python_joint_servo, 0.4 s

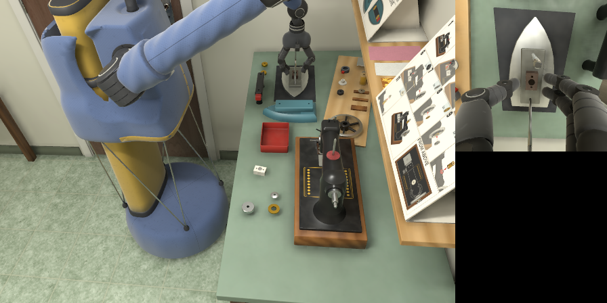R joints 123 -4 -111 104 -60 26 14, 599 238 847, 0 0 -100, -100 -7 0, 44, tips 0 -33 176, 15 34 177, -15 33 177. Torso joints 480. Base. Camera 702 -1211 1801, -21 68 -70, 97 21 -9
arm.servo_j([2.139, -0.067, -1.940, 1.806, -1.046, 0.458, 0.249])
arm.gripper.move(0.044)
arm.move_thumb(0.000, -0.033, 0.176)
arm.move_index(0.015, 0.034, 0.177)
arm.move_middle(-0.015, 0.033, 0.177)
torso.move(0.480)
base.move(0.000, 0.000, 0.000)

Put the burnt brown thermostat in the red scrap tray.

arm.servo_j([2.124, -0.072, -1.950, 1.810, -1.037, 0.437, 0.255])
arm.gripper.move(0.046)
arm.move_thumb(0.000, -0.035, 0.177)
arm.move_index(0.015, 0.034, 0.178)
arm.move_middle(-0.015, 0.033, 0.178)
